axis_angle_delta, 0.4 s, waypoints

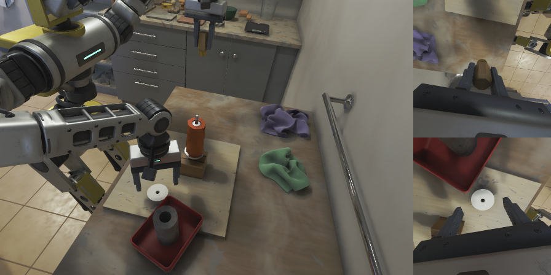R 400 -205 68, 0 0 -100, -84 -54 0, 82. L 386 171 298, 0 0 -100, -100 -2 0, 31. Base. Camera 594 -552 572, -17 73 -66, 95 29 8

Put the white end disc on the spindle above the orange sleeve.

right position: -0.1 0.0 -4.0; rotation: -0.26 0.47 0.84 0.1
left position: 0.0 0.0 0.0; gripper: 2.2
base: 0.0 0.0 0.0
